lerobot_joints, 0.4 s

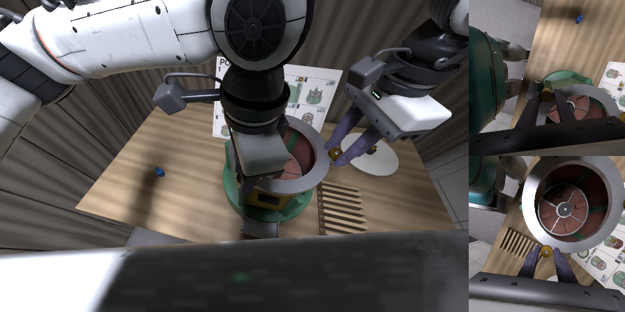R joints 111 63 -92 128 -72 98 152, 334 -247 234, 0 0 -100, 100 7 0, 37. L joints 96 6 -75 113 101 -102 -152, 282 -31 235, 0 0 -100, 99 16 0, 37. Torso joints 329. Base. Head -3 56. Camera 141 -4 526, 56 -3 -83, -5 -100 0
{"right_j1.pos": 110.8, "right_j2.pos": 63.4, "right_j3.pos": -91.6, "right_j4.pos": 128.5, "right_j5.pos": -72.0, "right_j6.pos": 97.7, "right_j7.pos": 152.1, "right_grip.pos": 29, "left_j1.pos": 95.8, "left_j2.pos": 5.7, "left_j3.pos": -75.4, "left_j4.pos": 112.8, "left_j5.pos": 101.3, "left_j6.pos": -101.8, "left_j7.pos": -151.7, "left_grip.pos": 29, "t1.pos": 328.7, "forward.pos": 0.0, "left.pos": 0.0, "turn_left.pos": 0.0, "pan.pos": -3.0, "tilt.pos": 56.0}

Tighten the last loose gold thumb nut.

{"right_j1.pos": 108.8, "right_j2.pos": 63.2, "right_j3.pos": -88.6, "right_j4.pos": 128.6, "right_j5.pos": -72.0, "right_j6.pos": 99.0, "right_j7.pos": 113.8, "right_grip.pos": 29, "left_j1.pos": 102.9, "left_j2.pos": 6.9, "left_j3.pos": -80.7, "left_j4.pos": 112.3, "left_j5.pos": 106.2, "left_j6.pos": -95.2, "left_j7.pos": -114.7, "left_grip.pos": 29, "t1.pos": 326.0, "forward.pos": 0.0, "left.pos": 0.0, "turn_left.pos": 0.0, "pan.pos": -2.9, "tilt.pos": 55.9}
